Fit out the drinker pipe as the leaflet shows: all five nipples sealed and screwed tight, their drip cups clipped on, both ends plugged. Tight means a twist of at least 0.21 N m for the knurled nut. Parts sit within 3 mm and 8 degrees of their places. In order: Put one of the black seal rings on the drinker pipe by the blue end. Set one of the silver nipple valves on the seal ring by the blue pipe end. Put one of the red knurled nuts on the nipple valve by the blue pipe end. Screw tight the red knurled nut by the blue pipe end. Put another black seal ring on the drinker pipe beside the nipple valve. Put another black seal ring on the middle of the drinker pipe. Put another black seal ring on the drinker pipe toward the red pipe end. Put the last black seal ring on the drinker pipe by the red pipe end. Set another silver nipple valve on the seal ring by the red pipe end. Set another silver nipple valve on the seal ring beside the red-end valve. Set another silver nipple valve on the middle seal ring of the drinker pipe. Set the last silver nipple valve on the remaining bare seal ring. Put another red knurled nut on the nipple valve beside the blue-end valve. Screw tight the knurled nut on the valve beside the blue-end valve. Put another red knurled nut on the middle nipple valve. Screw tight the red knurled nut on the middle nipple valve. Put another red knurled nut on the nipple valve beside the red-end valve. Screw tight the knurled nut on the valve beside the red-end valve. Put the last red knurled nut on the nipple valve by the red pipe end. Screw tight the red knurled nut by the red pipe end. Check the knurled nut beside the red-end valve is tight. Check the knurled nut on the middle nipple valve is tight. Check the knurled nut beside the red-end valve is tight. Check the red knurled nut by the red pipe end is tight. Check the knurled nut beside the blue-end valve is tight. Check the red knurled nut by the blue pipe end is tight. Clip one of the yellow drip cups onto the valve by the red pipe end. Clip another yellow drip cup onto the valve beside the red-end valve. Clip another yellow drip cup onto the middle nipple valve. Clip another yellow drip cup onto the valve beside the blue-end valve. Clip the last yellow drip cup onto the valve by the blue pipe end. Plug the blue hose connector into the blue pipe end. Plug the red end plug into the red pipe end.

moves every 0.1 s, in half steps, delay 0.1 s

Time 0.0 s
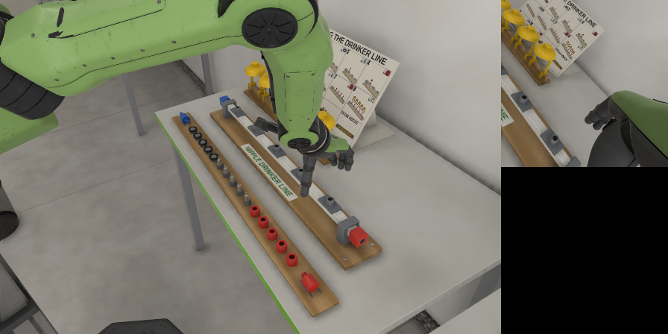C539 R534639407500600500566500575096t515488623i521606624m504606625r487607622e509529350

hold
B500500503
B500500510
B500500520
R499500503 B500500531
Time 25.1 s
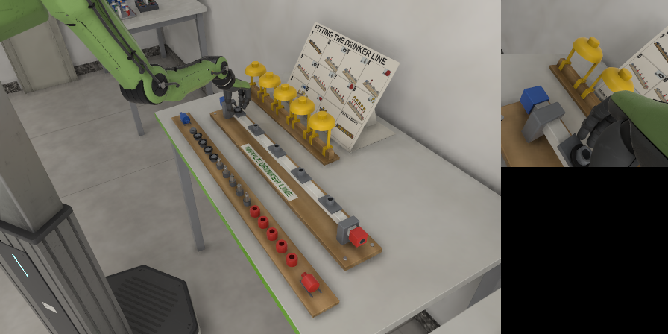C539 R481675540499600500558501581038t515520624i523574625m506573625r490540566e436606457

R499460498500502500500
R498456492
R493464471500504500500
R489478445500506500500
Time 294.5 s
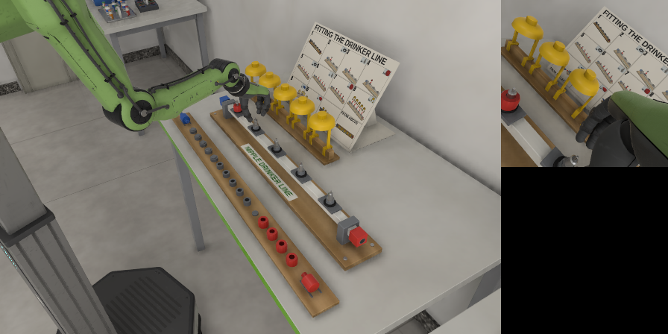C539 R497663511504600504572495569031t515524624i524569625m506570625r490540565e432609435

R491480431497514503500
R489496416497516503500
R489502411497518503500
R490504413497518503500
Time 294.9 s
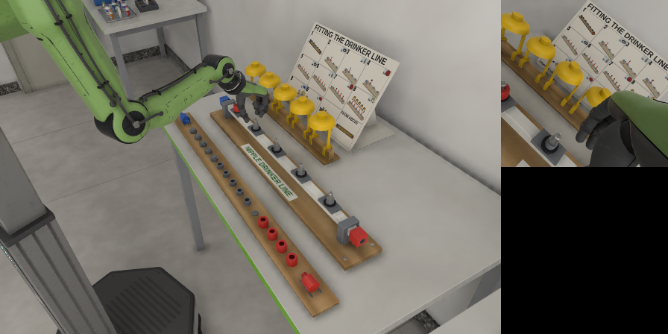C539 R495658498502600502578497562030t515524624i524569625m506569625r490540566e430610424

R492504419497518503500
R494504426499516503500
R495502437498514501500
R497500449498510501500
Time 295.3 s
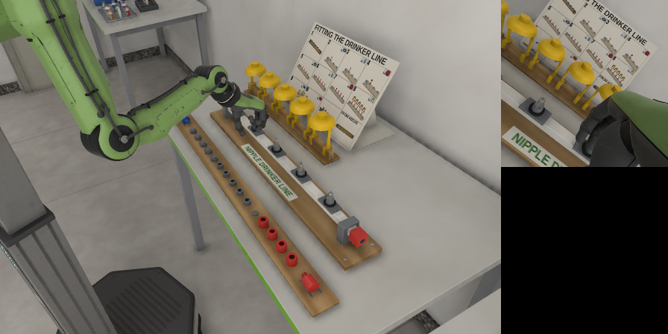C539 R493659481500600500585500552030t515524624i524569625m506569625r490540566e428610409

R497500463498508501500
R497500478
R499500490500502500500
hold
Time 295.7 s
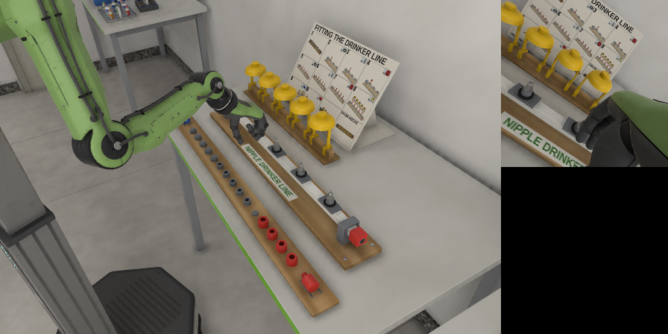C539 R492659473499600500588501547030t515524624i524569625m506569625r490540566e428608401

hold
B500500499
B500500489
B500500471
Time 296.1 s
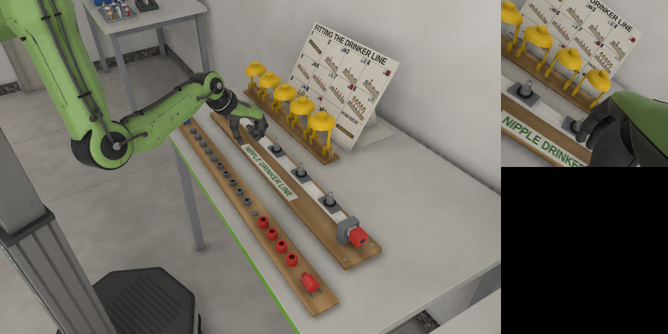C539 R492659472500600500588500547030t515524624i524569625m506569625r490540566e428608401

R499500498 B500500453
B500500445
R501500496 B500500449
B500500463
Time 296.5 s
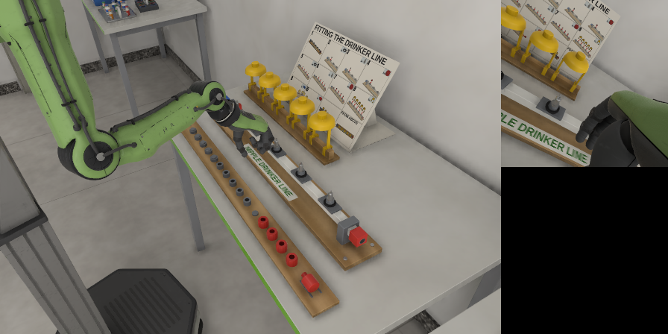C539 R496659456500600500594500535030t515524624i524569625m506569625r490540566e424608394

R501500502 B500500482
R499500504
hold
R501498502
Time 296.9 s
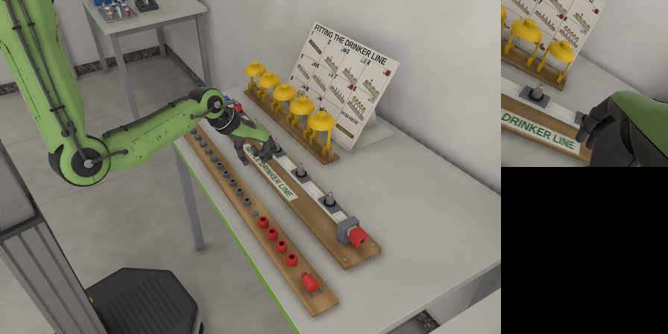C539 R497659449500600500595500530030t515524624i524569625m506569625r490540566e420608391

hold
hold
hold
R502506487500504500500
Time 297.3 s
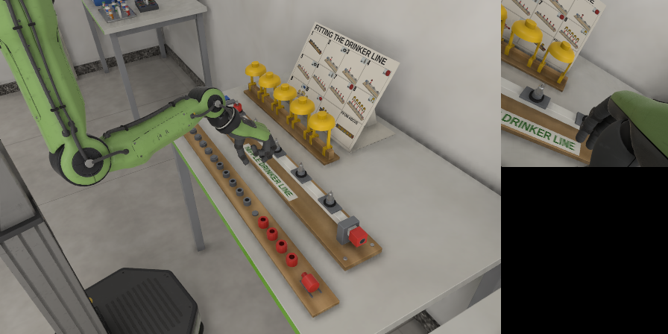C539 R497659450500600500595500530030t515524624i524569625m506569625r490540566e421608391

R506512471500508500500
R507516454500512500500
R507520441500514500500
R510524430500516500500
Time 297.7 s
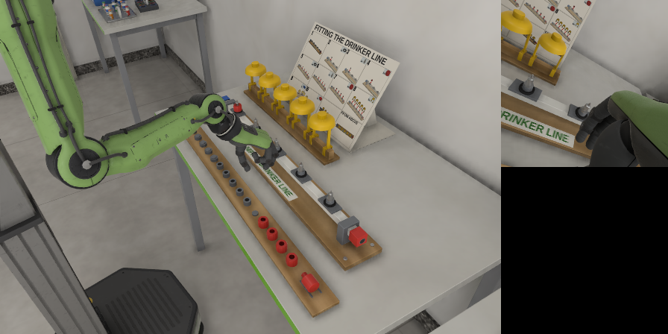C539 R498661443499600500597500524030t515524624i524569625m506569625r490540566e421607387

R515528426500518500500
R514534431500516500500
R513542440500512500500
R508546458500504500500
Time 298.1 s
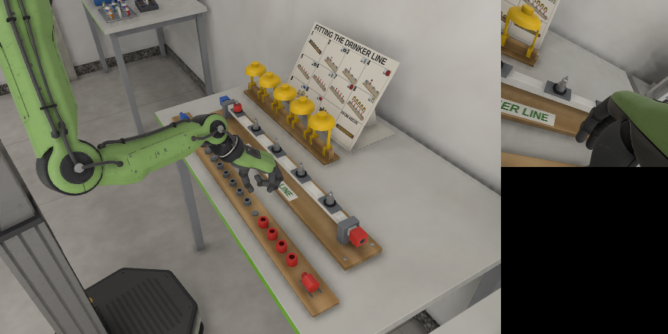C539 R500668429499600500599501513030t515524624i524569625m506569625r490540566e422603378

R502546479500498500500
R500540494500494500500
R500532500500494500500
R502518499
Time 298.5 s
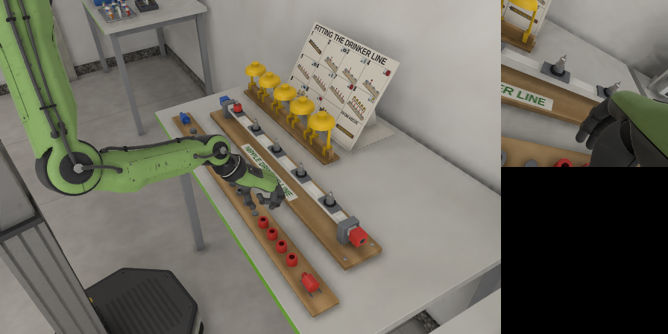C539 R501677425500600500599500514030t515524624i524569625m506569625r490540566e422602377

hold
hold
hold
hold
Rt500497501i499506502m500496498
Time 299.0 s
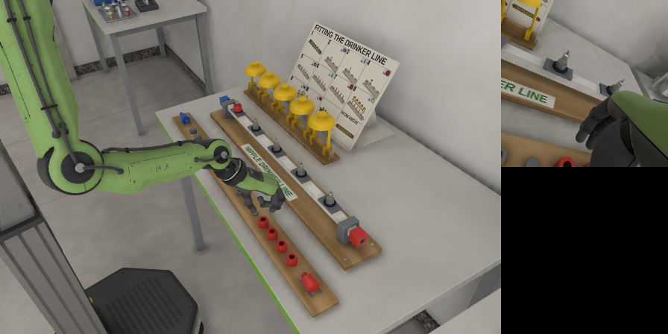C539 R501678425500600500599500515030t515524624i524569625m506569625r490540566e422603379

Rt500486502i497518503m499484487
Rt500473500i496528500m499475467
Rt500470498i493528497m500482462
Rt501478497i494518496m501493471
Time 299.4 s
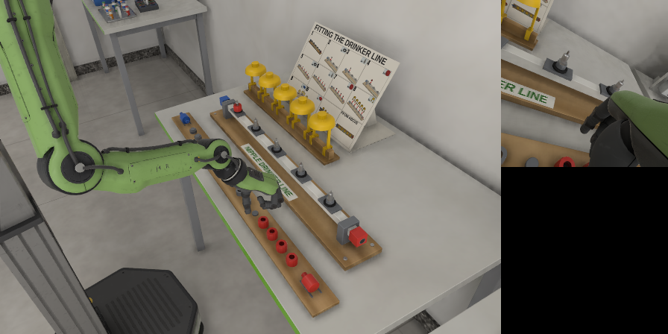C539 R501678425500600500599500515051t515504626i521593627m505547600r490540566e422603379

Rm501499482
Rt500496499
hold
R499502503t500503501i500496501
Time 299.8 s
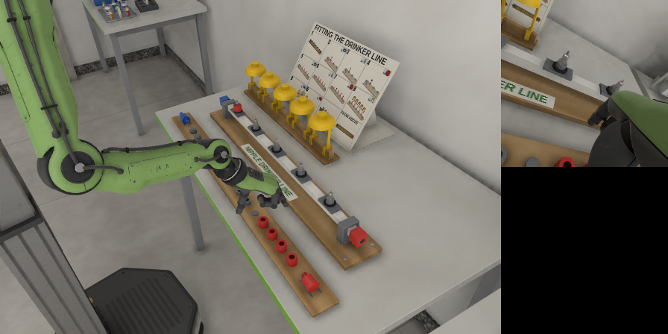C539 R501678425500600500599500515072t515488623i516606624m506544575r490540566e422603378

R499508503500498500500t500512502i500489502
R501516502t500513501i500488501
R500522500500498500500t499512500i499487500
R500524500500496500500t499509500i499489500
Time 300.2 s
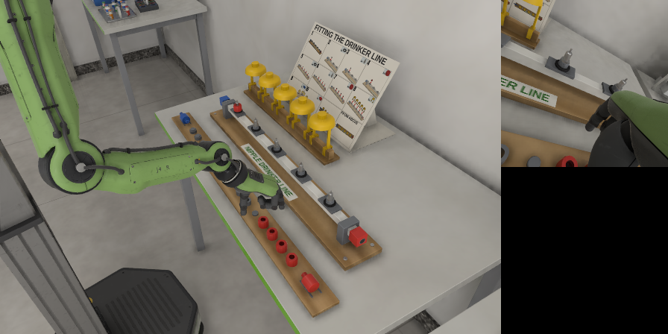C539 R501680425500600500599500516053t515500625i516593626m506544575r490540566e422603379

R499526498t500511500i500488500
R499524498500496500500t500512500i500488500
R500524500t500510500i500490500
R501524502500498500500t500509500i500495500
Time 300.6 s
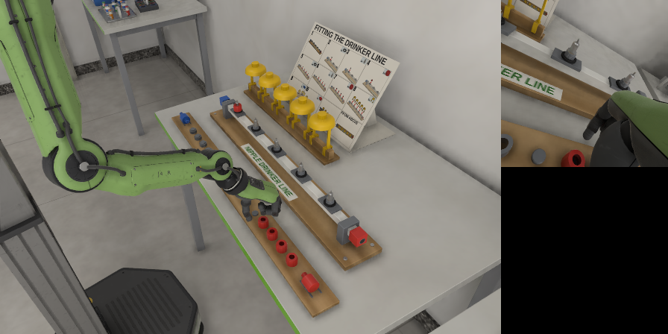C539 R501686425500600500598500519032t515513625i515578625m506544575r490540566e423604382

R500524500500498500500t501500500i500497500
R499520498t501504499i501492499m500500498r500500498
R500510500500498500500t500500499i500499500m500500499r500499500
R500504500t500505499i500496499r500500499
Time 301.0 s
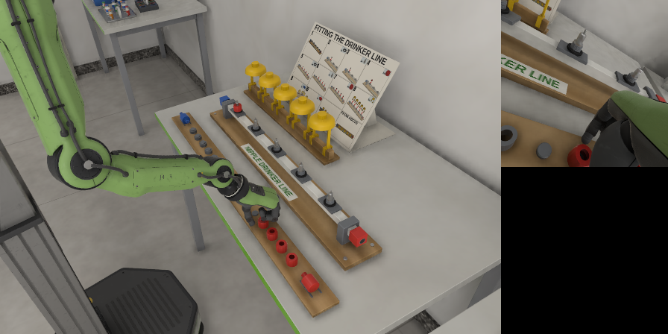C539 R501690425500600500598500520023t516519624i516571625m506544573r490540565e423605385

Rt499501500i499503500m500500501r500500501
hold
Rt500502501i500498501
Rt500504500
Rt500505500i500495500
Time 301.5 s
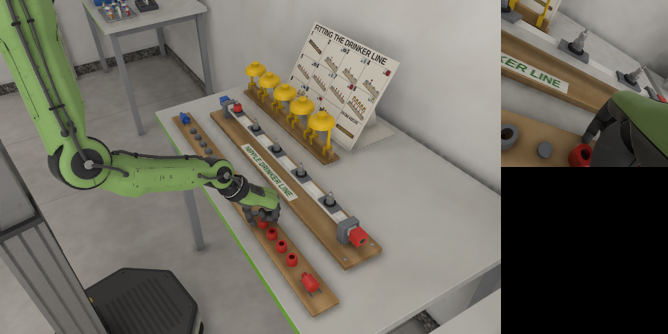C539 R501690425500600500598500520022t515521624i515572625m506543574r490540566e423606385

Rt500505500i500494500
Rt500504500i500494500
Rt500504500i500494500
Rt500501500i500497499
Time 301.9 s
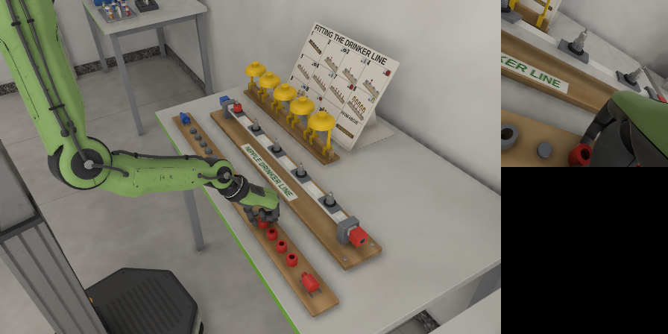C539 R501690425500600500598500520014t515526624i515566626m506543574r490540566e423606385

Rt501506499i501493498m500500499r500500499
Rt501512497i502488496m500500497r500500497
Rt501515496i502486496
Rm500500497r500500497
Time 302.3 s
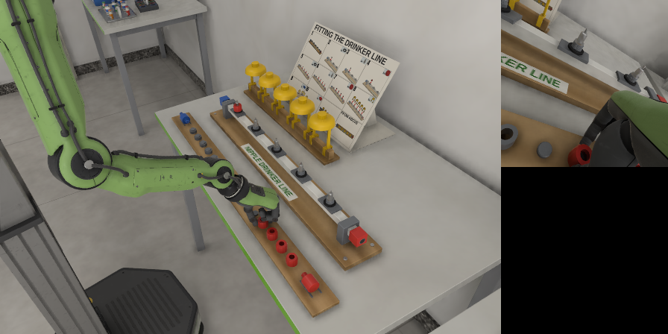C539 R501690425500600500598500520012t515527624i515564625m506544573r490540565e423606385

Rt501515496i502486496m500500497r500500497
Rm500500497
Rm500500497r500500497
hold
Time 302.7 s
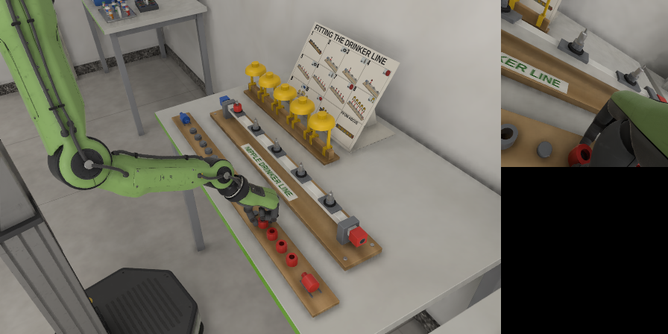C539 R501690425500600500598500520011t515528624i515564625m506544569r490540561e423606385

R500498500m500500497r500501497
R501488502500502500500
R502478499m500500497r500501498
R502464499500504500500
